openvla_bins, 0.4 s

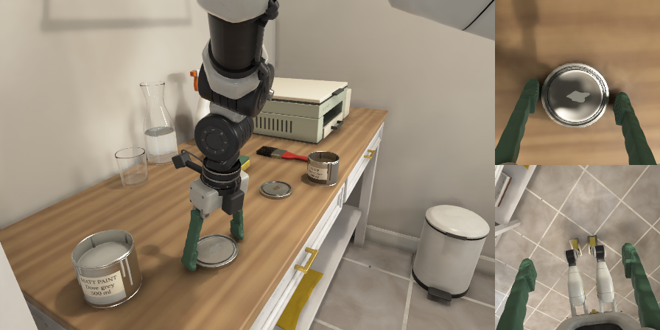R 530 -167 451, 2 91 42, 97 -13 22, 124. L -64 156 619, -12 84 53, 69 -31 65, 109. Camera 415, -3 -91 -42

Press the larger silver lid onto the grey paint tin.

128 128 128 128 128 128 255 128 128 128 128 128 128 169
